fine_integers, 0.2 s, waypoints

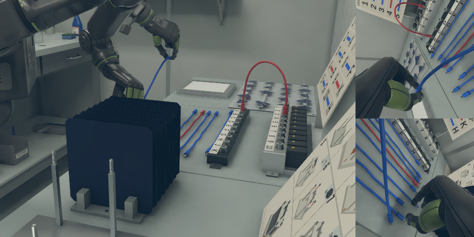R 333 -78 76, -14 -26 -96, 88 -48 0, 8, tips 14 30 124, 15 63 125, 6 43 74, -10 40 66, -22 39 60. L 503 161 196, 26 49 -83, -88 48 1, 0, tips 16 -37 124, 16 -58 126, 7 -45 62, -10 -43 56, -22 -42 51. Base. Camera 212 -1072 391, 24 92 -31, 97 -25 2
33298,-7816,7572,25485,15099,-3820,812,1438,2996,12387,1543,6316,12522,582,4300,7439,-1010,4009,6606,-2162,3880,5951,50337,16146,19607,-13253,22450,4144,0,1570,-3653,12428,1578,-5779,12568,682,-4491,6241,-1013,-4328,5577,-2197,-4195,5068,0,0,0

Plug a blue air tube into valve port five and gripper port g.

33085,-7649,7088,25775,14670,-3882,800,1466,2935,12370,1474,6371,12504,618,4300,7427,-1024,3986,6532,-2138,3882,5961,50336,16143,19608,-13255,22455,4143,7,1749,-4713,12119,1783,-4716,12170,679,-4492,6231,-1061,-4301,5553,-2151,-4177,5090,18,13,3
